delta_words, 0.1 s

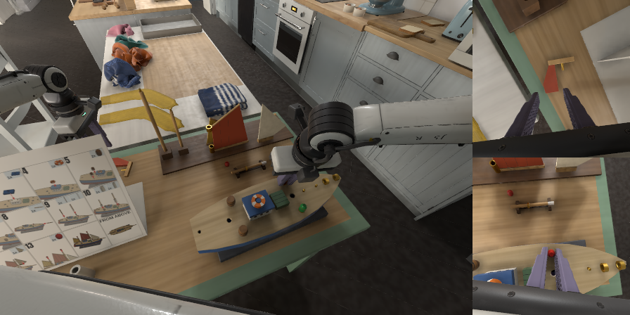R 134 449 288, -3 97 26, 99 0 11, 15. L -453 501 441, 1 100 0, 5 0 -100, 50. Base. Head 9 51. Camera 572, 0 77 63, 100 0 0

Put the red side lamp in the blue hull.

R down 3 open 21 L right 0
